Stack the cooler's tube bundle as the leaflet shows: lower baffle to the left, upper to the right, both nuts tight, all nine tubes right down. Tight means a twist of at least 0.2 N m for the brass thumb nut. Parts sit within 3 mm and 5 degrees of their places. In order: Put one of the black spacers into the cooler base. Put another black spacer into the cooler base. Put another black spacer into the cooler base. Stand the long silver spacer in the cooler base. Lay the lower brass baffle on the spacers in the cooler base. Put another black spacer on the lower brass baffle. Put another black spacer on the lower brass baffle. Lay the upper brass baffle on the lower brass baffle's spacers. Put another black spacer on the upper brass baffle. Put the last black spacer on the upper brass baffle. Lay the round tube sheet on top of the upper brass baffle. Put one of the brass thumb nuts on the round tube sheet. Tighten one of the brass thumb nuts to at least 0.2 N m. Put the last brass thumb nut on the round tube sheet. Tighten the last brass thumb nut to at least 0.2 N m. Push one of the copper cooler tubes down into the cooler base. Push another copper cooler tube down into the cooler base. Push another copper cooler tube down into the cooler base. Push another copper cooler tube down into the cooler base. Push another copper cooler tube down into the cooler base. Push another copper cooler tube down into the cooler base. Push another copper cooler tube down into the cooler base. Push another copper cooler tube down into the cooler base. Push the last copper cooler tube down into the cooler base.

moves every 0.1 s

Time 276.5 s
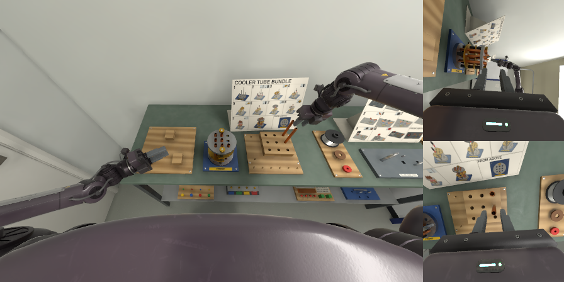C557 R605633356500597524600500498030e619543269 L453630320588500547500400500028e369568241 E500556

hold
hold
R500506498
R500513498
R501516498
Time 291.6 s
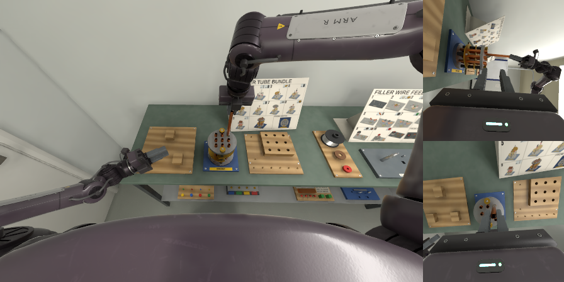C557 R520604347501597524600500498013e580518292 L453630320588500547500400500028e370568241 E500556

R501500498
hold
hold
hold
hold
R503499499
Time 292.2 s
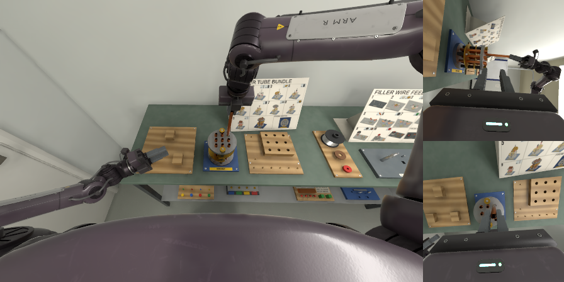C557 R520605347501597524600500498013e581518293 L453630320588500547500400500028e370568241 E500556

R503499499
hold
hold
R501502498
R501505498
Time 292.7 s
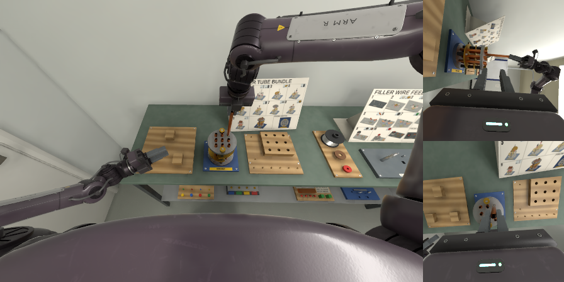C557 R520606347501597524600500498013e581518293 L453630320588500547500400500028e370568241 E500556

R502506499
R502505499
R501503499
hold
hold
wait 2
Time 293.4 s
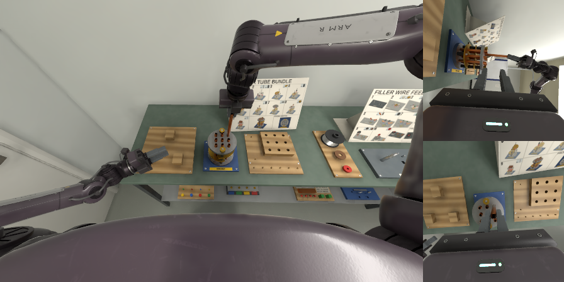C557 R520608347501597524600500498013e581519293 L453630320588500547500400500028e370568241 E500556

R502509499
R502520499
R501530499
R501535499
R501538499
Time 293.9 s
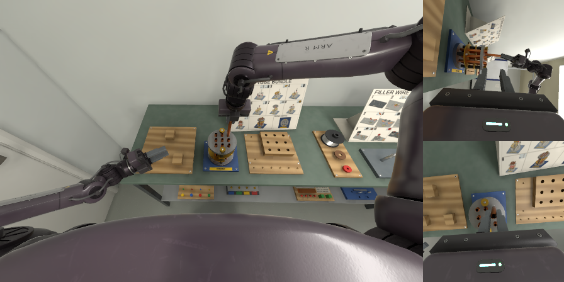C557 R520620347501597524600500498013e580525296 L453630320588500547500400500028e370568241 E500556

R501538499e493518509
R501534498
R501527498
R502521498
R501515499
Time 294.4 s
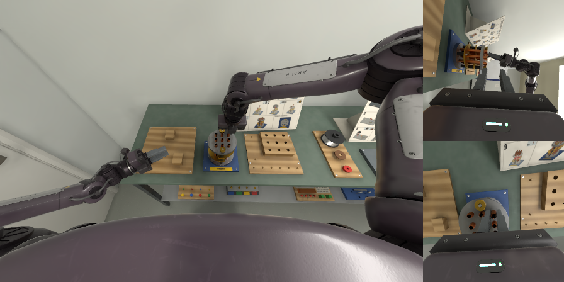C557 R520638347501597524600500498013e578534300 L453630320588500547500400500028e370568241 E500556

R501510499
R501507499500500500510
R501503499500500500506
hold
hold
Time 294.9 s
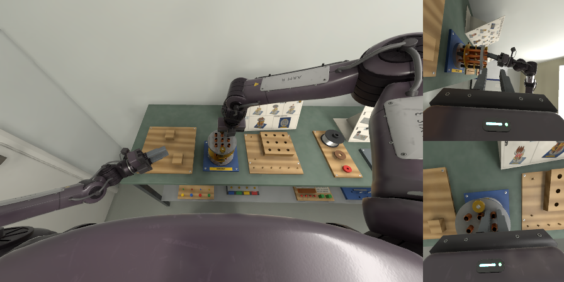C557 R520641347501597524600500498019e577536301 L453630320588500547500400500028e370568241 E500556

hold
hold
hold
hold
hold
R501490499
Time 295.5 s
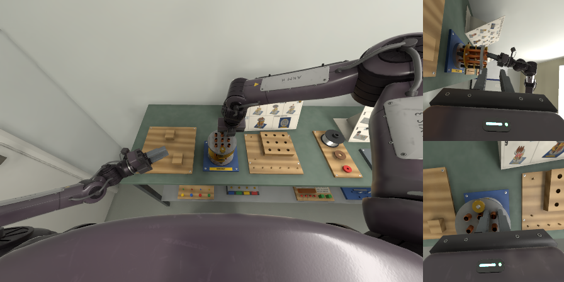C557 R520641347501597524600500498019e577536301 L453630320588500547500400500028e370568241 E500556

R504479498
R515475492
R528478486
R538483482e533487481
R544489480e537490477
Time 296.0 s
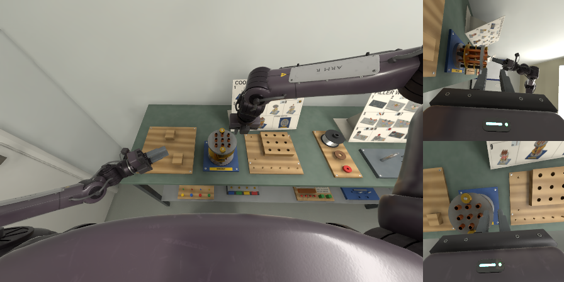C557 R533630341501597524600500498019e589529294 L453630320588500547500400500028e370568241 E500556

R545492478e541497473
R545493478e544509470
R545493478
R544494479e538513465
R537495483e532516468
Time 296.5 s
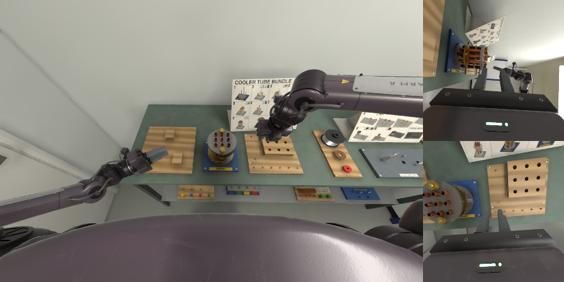C557 R557626330500597524600500498019e612533276 L453630320588500547500400500028e369568241 E500556

R527497487
R514498493
hold
hold
hold
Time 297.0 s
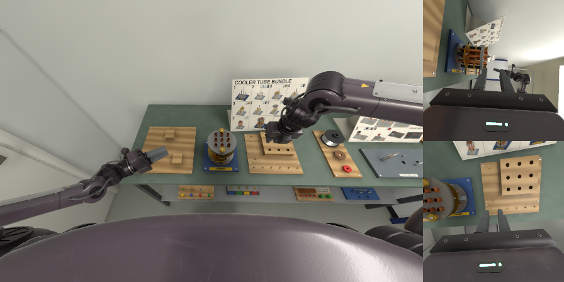C557 R562626328501597524600500498019e618536269 L453630320588500547500400500028e370568241 E500556

hold
R501499498
R501499498
R500499498
hold
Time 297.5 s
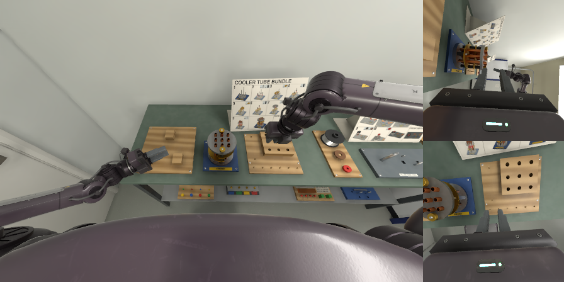C557 R562626327501597524600500498019e618536269 L453630320588500547500400500028e369568242 E500556

hold
hold
hold
hold
hold
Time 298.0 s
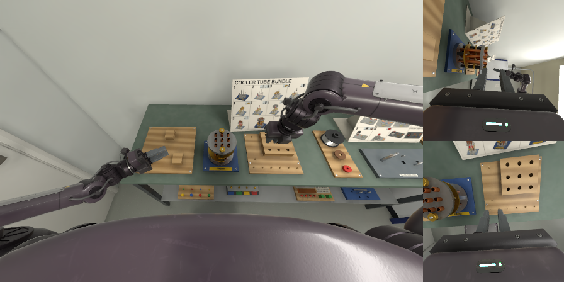C557 R562626327501597524600500498019e618536269 L453630320588500547500400500028e369568242 E500556

done
